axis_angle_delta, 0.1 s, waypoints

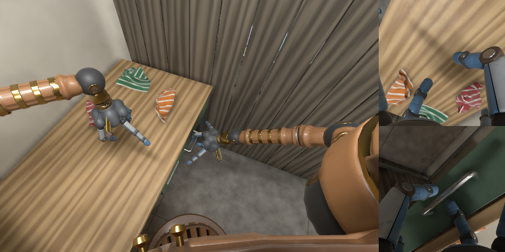R 599 -197 739, 44 55 -71, 44 56 71, 27, tips 0 -23 179, 146 0 157, 0 23 179, -146 0 157. L 582 160 1049, 0 0 -100, -72 69 0, 63, tips 0 41 179, 146 0 157, 0 -41 179, -146 0 158. Base. Head -15 57. Camera 104 -19 1729, 52 -14 -84, -26 -97 0

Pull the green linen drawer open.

right position: 0.3 0.3 -0.4; rotation: 0.16 0.04 -0.99 0.7; gripper: 2.7; thumb: 0.0 0.0 0.0; index: -0.1 0.0 0.2; middle: 0.0 0.1 0.0; ring: 0.0 0.0 0.0
left position: 0.0 0.0 0.0; rotation: 0.12 -0.11 0.99 0.5; gripper: 6.4; thumb: 0.0 0.0 0.0; index: 0.0 0.0 0.0; middle: 0.0 0.0 -0.1; ring: 0.0 0.0 0.0
base: 0.0 0.0 0.0
head: -0.4 0.0
